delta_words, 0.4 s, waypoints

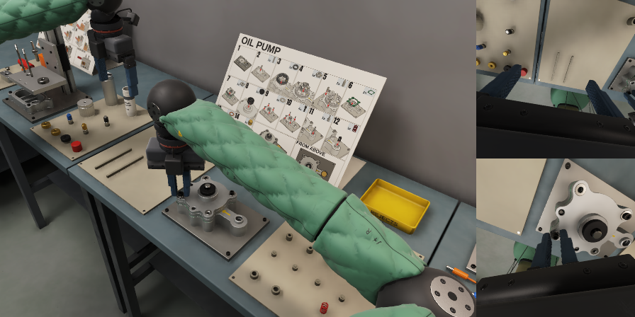R -109 534 581, 0 100 0, 100 0 -2, 16. L -282 405 818, -1 100 0, 77 0 -64, 110. Base. Camera 1388, 2 61 79, 100 -3 0

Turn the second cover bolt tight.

R near 1 ccw 30 L right 0 B500500500
